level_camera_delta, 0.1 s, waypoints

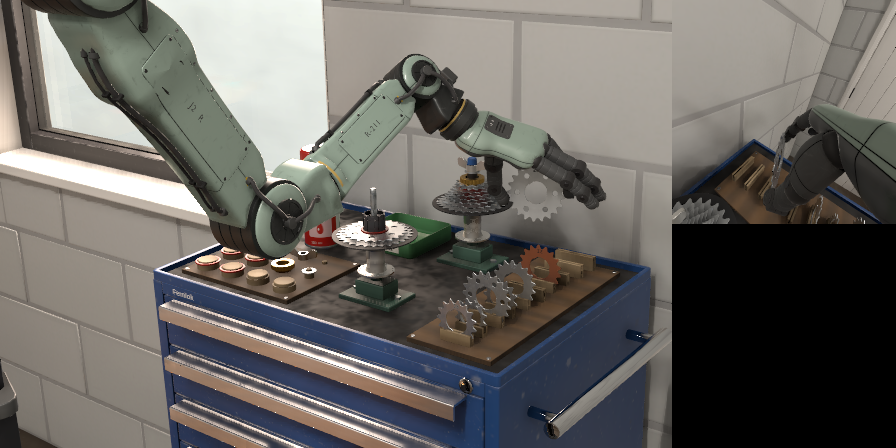R 276 510 1566, 29 91 31, 89 -13 -43, 107, tips 18 9 149, 27 109 150, 6 161 140, -19 156 133. Base. Camera 656, -2 33 94, 100 5 0

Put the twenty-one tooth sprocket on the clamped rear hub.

R483474497486477496484t501509500i500491501r500500500 B500500500
